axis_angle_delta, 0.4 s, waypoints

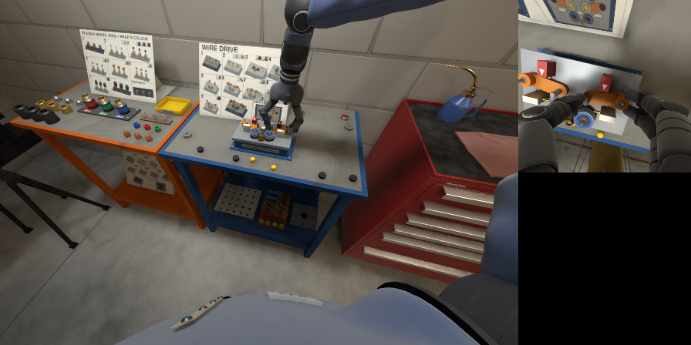R 722 -131 88, 1 8 -100, -18 -98 -8, 63, tips 0 -44 176, 15 42 178, -15 43 178. Base. Camera 133 -10 536, 63 -4 -77, -7 -100 0

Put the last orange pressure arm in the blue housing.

position: 0.0 -0.1 0.0; rotation: -0.90 0.16 0.41 0.1; gripper: 6.9; thumb: 0.0 -0.3 0.0; index: 0.0 0.3 0.0; middle: 0.0 0.3 0.0
base: 0.0 0.0 0.0
